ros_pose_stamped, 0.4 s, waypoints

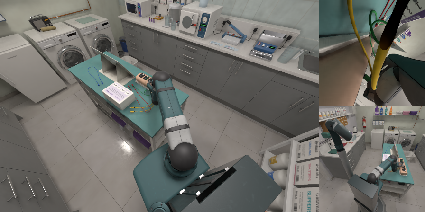R 729 -246 116, 58 -81 9, 81 58 3, 1, tips 17 33 106, 20 54 107, 7 45 63. Base. Head -31 53. Camera 3 135 812, 52 -31 -80, -51 -86 0
pose: {position: {x: 0.7287, y: -0.2455, z: 0.1155}, orientation: {x: 0.318, y: 0.595, z: -0.329, w: 0.661}}
gripper: {position: 0.0010}
thumb: {thumb_x: 0.0172, thumb_y: 0.0333, thumb_z: 0.1065}
index: {index_x: 0.0197, index_y: 0.0538, index_z: 0.1074}
middle: {middle_x: 0.0068, middle_y: 0.0448, middle_z: 0.0626}
base: {forward: 0.0000, left: 0.0000, turn_left: 0.000}
head: {pan: -0.537, tilt: 0.926}

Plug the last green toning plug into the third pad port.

pose: {position: {x: 0.7286, y: -0.2455, z: 0.1129}, orientation: {x: 0.318, y: 0.596, z: -0.329, w: 0.660}}
gripper: {position: 0.0000}
thumb: {thumb_x: 0.0183, thumb_y: 0.0410, thumb_z: 0.1021}
index: {index_x: 0.0211, index_y: 0.0443, index_z: 0.1019}
